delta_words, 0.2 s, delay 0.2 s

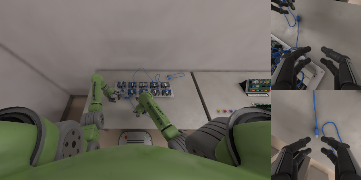R 39 775 215, -12 99 -11, 84 15 52, 27, tips 18 -21 147, 18 21 147, -18 22 147, -18 -21 147. L -174 757 337, 42 88 -21, -85 30 -43, 26, tips 19 21 146, 18 -21 147, -18 -22 146, -18 21 146. Base. Head 0 60. Camera 840, 0 87 49, 100 0 0

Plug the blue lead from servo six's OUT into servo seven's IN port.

R left 1 down 14 near 1 cw 1 open 1t500499500i500500500m500501500r500500500 L close 1t500500500i500501500m500500500r500500500 B500500500 E499500
